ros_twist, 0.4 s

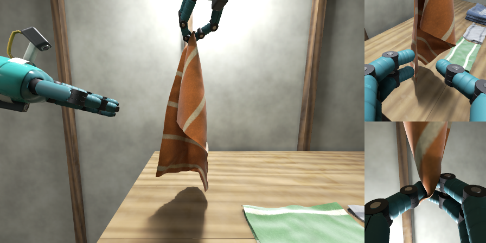R 543 -30 1294, 88 23 -41, -25 97 1, 0, tips 0 -4 143, 12 6 145, -12 6 146. L 444 145 1110, 51 -80 -31, -84 -54 0, 26, tips 0 22 145, 12 -21 147, -12 -21 147. Base. Head 0 6. Camera 200 0 1107, 99 0 -11, 0 -100 0

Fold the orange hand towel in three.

right_twist: {linear: {x: 0.002, y: -0.001, z: 0.000}, angular: {x: -0.01, y: -0.01, z: 0.00}}
right_gripper: {position: 0.000}
right_thumb: {thumb_x: 0.000, thumb_y: 0.000, thumb_z: 0.000}
right_index: {index_x: 0.000, index_y: 0.000, index_z: 0.000}
right_middle: {middle_x: 0.000, middle_y: 0.000, middle_z: 0.000}
left_twist: {linear: {x: 0.000, y: 0.000, z: 0.000}, angular: {x: 0.00, y: 0.00, z: 0.00}}
left_gripper: {position: 0.026}
left_thumb: {thumb_x: 0.000, thumb_y: 0.000, thumb_z: 0.000}
left_index: {index_x: 0.000, index_y: 0.000, index_z: 0.000}
left_middle: {middle_x: 0.000, middle_y: 0.000, middle_z: 0.000}
cmd_vel: {linear: {x: 0.000, y: 0.000}, angular: {z: 0.000}}
head: {pan: 0.00, tilt: 0.00}
